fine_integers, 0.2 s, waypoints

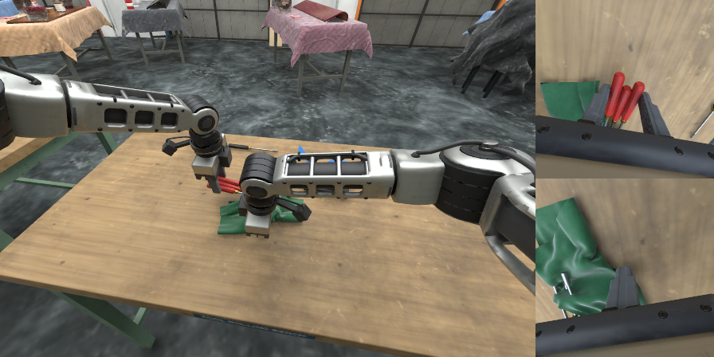R 445 34 869, 20 2 -98, -98 8 -20, 0. L 554 153 911, 15 -2 -99, 99 -8 15, 42. Base. Camera 123 4 1326, 73 3 -68, 5 -100 0
44466,3355,86871,-20184,21833,-1845,0,55390,15347,91134,22288,20459,1506,4183,0,0,0

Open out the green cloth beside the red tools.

44378,3500,88273,-19550,22217,-1129,36,55271,15352,91259,22245,20601,1415,3443,-12,5,0
